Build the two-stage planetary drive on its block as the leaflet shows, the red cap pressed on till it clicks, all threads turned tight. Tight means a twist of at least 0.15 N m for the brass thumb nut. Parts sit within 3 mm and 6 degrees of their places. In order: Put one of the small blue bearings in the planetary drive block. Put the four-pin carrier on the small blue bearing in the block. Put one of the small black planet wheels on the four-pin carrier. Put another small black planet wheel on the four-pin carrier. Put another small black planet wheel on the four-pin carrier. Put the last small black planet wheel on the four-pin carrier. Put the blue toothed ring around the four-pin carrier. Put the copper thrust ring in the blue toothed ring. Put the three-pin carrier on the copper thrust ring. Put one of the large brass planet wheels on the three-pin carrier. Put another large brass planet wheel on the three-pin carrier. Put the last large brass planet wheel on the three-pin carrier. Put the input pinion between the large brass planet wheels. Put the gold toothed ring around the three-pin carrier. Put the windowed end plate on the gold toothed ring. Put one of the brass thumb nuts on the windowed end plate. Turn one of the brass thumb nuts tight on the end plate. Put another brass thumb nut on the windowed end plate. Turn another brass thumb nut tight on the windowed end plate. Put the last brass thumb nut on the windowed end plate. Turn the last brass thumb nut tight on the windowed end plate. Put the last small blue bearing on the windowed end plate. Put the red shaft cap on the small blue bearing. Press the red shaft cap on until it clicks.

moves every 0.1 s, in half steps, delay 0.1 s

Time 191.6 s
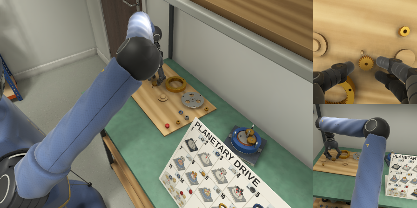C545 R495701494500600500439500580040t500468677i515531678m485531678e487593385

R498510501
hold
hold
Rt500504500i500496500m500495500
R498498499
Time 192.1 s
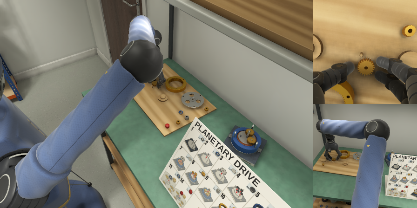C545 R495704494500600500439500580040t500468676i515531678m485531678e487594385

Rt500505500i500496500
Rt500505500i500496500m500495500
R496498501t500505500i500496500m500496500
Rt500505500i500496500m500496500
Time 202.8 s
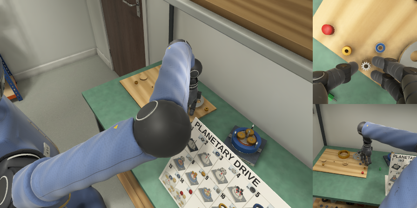C545 R532702431500600500538500592024t500476677i515522678m485523678e501595327

R498510501
hold
hold
R500496500t500505500i500495500m500495500
R500492500
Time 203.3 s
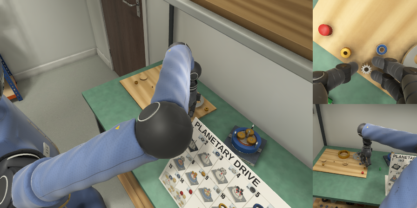C545 R532703431500600500538500592024t500476676i515522678m485522678e501596327

R500492500i500495500m500495500
Rt500505500i500495500m500495500
Rt500505500i500495500m500495500
Ri500495500m500495500
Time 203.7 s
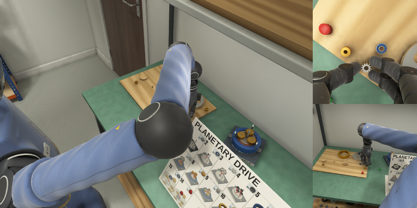C545 R532703431500600500538500592011t500482676i515516678m485516678e501596326

Rt500505500i500495500m500495500
Rt500499500i500499500m500495500
Rt500502499i500498499m500498499
Rt500505498i500496498m500497498
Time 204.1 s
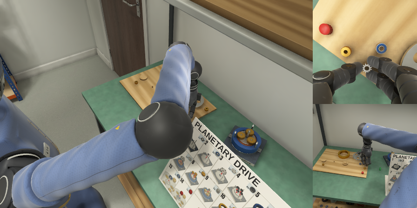C545 R532703431500600500538500592006t500484677i515513679m485512679e501596326

Rt500507497
hold
Rm500496499
hold
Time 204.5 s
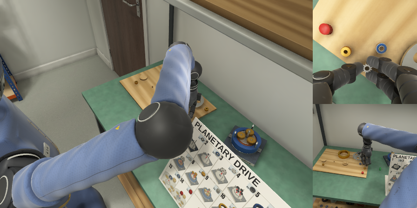C545 R532703431500600500538500592004t500486676i515512678m485513678e501596326

Ri500496498m500495498
R498494501
R498490501
R498484499t500505498i500496499
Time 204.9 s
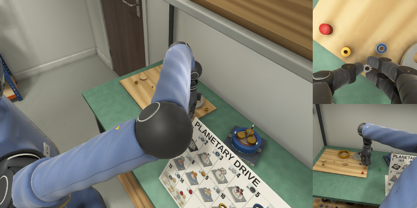C545 R532702431500600500538500592003t500486676i515512678m485512678e501596326

R498478499500502500500t500506498
R503460497
R514446490498504499500e484480499
R537448474498508499500i500495498m500495498e484482491
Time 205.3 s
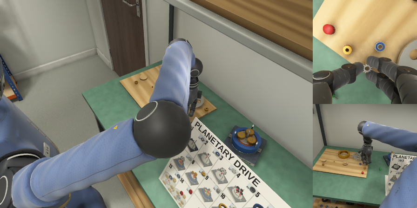C545 R533696430500600500539500592003t500486676i515512678m485512678e499593326

R560460460500514500500e490490486
R576470450500516500500e483480488
R581474445499516498500t500506498e483480495
R579472447499516498500m500494498e493492496
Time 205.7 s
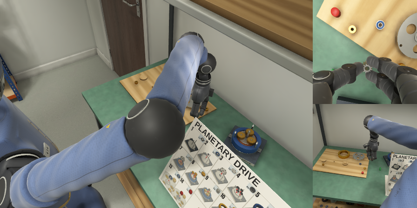C545 R546689421499600500548500588003t500486676i515512678m485512678e495588323

R581474445499518498500e503504497
R581474445498518499500e506506502
R581474447499518498500e506508506
R579474447499518498500e507508512
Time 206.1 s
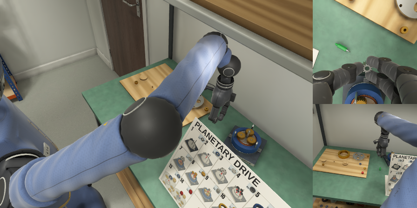C545 R564684410499600500559500581003t500486676i515512678m485512678e495589323

R580474445499518498500e509510517
R578474449499516498500e511510524
R573476451498514499500e512514529
R555480462498512499500e512512529
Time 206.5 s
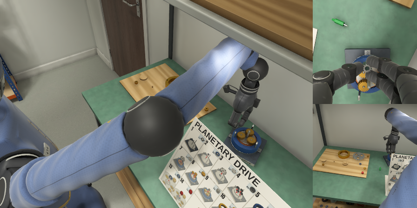C545 R581679398499600500568500573003t500486676i515512678m485512678e497590326

R535486475499508498500e510510522
R516490490499504498500
hold
hold
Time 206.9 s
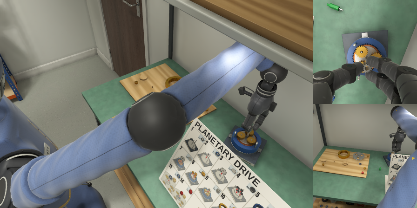C545 R588677394499600500572500569003t500486676i515512678m485512678e497591329

R498498501
hold
R498498499501492498500
R498500501500484500500
